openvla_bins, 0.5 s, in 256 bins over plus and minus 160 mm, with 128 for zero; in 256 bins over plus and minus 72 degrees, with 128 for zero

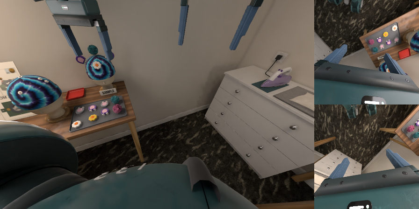R 119 -153 252, 0 71 70, -95 -22 22, 110. L -201 -160 328, 0 71 70, -95 -21 22, 110. Base. Head 18 44. Camera 1336, 0 -71 -70

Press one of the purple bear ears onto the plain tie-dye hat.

128 128 128 128 128 128 255 128 128 128 128 128 128 255 136 80 120 128 128
